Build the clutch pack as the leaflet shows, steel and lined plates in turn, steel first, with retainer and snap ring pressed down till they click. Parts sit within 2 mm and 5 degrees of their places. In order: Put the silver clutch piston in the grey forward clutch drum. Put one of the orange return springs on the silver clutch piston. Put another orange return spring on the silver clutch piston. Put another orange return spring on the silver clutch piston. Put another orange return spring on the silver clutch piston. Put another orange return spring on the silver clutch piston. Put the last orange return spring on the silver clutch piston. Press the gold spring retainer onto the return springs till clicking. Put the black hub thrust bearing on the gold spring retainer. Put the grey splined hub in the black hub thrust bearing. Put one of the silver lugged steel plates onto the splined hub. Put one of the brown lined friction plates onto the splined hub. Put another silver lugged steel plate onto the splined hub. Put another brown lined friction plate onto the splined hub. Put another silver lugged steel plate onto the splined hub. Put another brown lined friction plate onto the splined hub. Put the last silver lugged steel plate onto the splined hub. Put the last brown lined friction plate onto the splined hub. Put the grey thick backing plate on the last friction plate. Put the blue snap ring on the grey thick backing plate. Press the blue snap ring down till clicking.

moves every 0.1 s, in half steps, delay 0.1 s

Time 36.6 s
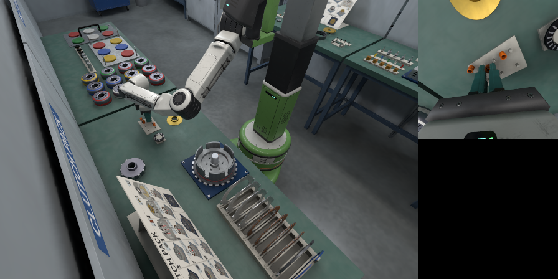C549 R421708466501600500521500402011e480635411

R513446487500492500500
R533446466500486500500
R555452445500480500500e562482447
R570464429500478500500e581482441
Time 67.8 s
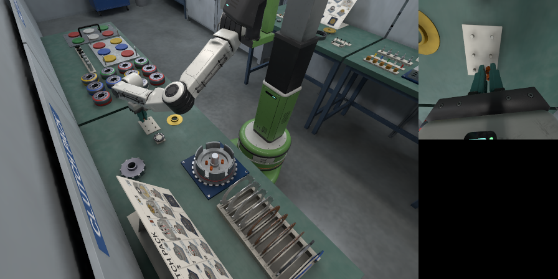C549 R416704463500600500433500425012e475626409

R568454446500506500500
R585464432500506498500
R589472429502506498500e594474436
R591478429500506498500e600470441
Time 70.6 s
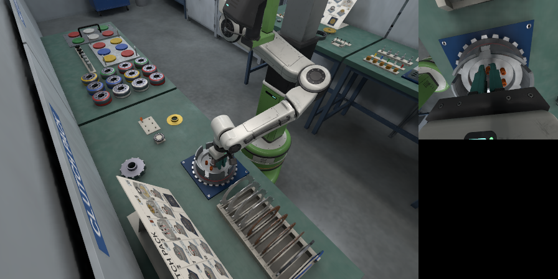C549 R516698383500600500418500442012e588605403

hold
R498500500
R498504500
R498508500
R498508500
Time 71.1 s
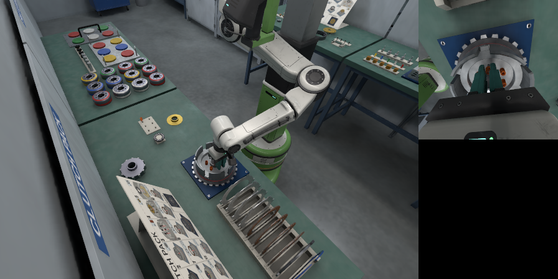C549 R515699383500600500418500442012e588606403

R498508500500502502500
R500510500
R500510500
R500508500
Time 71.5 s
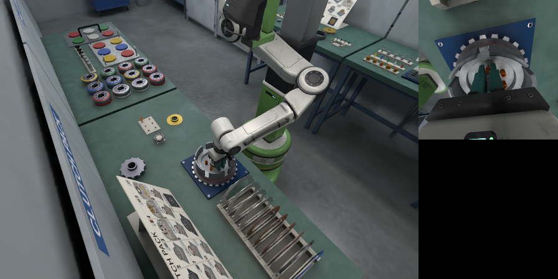C549 R515701383500600500418500443012e588607403

hold
R500502500
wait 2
R500500500500500500510
R500500500500500500507
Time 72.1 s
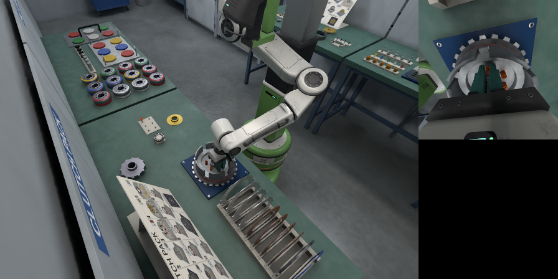C549 R515702383499600500418500443012e588608403

hold
hold
hold
hold
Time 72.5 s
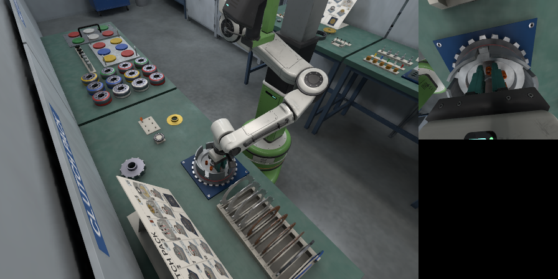C549 R515702383499600500418500443019e588608403

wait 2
R500486502
R500470502e501474494
R500450500e505464495
R498438500e507460496
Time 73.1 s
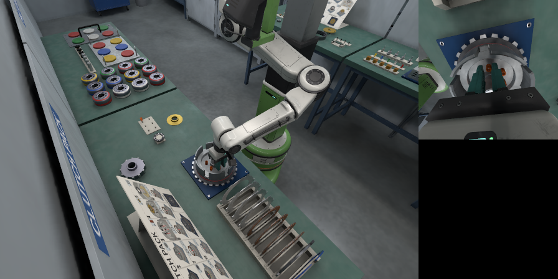C549 R515698383500600500418500443019e588606403

R495436505500498500500
R485444514
R460460533502496500500
R436474553502496500500
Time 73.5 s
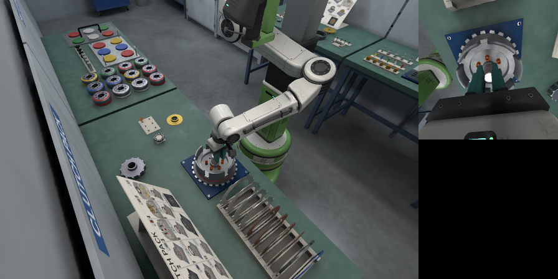C549 R513686385499600500419499442019e589598402

R418488565500496500500
R413496571500496500500
R412502573500494500500
R412506575500494500500e405532458
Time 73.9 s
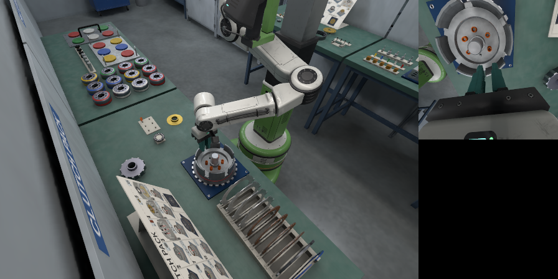C549 R496683399500600500420500439019e578601394

R412506575500494500500e398536463
R412506573500496500500e391540471
R412506573500496500500e387542478
R412506573500494500500
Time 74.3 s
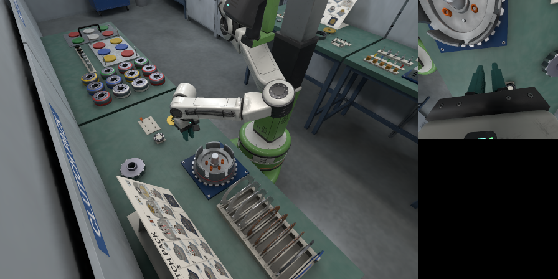C549 R478685414500600500423500436019e557609387

R412506573500494500500
R412506573500494500500
R412506573
R412506573500494500500
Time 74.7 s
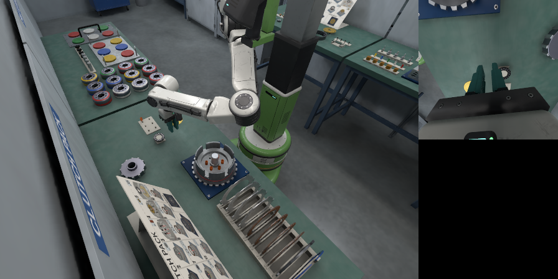C549 R459686429500600500426500433019e532617385

R412508575500494502500
R412508573500494502500e387520533
R414508572500496502500e388514539
R414510572500496500500
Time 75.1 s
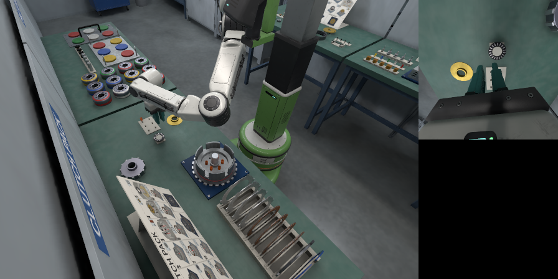C549 R441688444500600500428500430019e508623391

R414514572500494500500
R413518571500494502500
R413526571500494502500
R419534567e419512567
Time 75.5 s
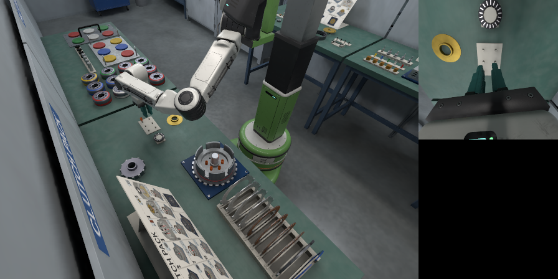C549 R423691459500600500431500428019e486627402

R433544556500496502500e436512561
R449552540
R470548523
R488536509
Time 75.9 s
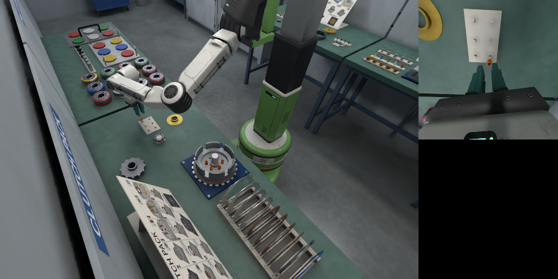C549 R410701470500600500433501426019e472630414

R498520498
hold
hold
hold
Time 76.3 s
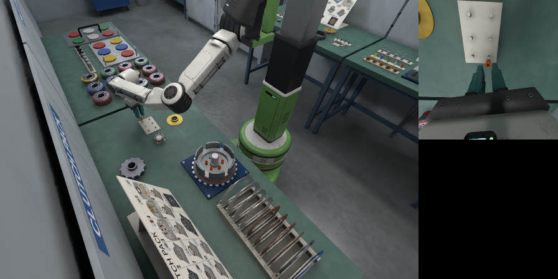C549 R409704470500600500433500426019e472632417

R500500500
R500504500
R502506500
R502508500498498498500
R502508500
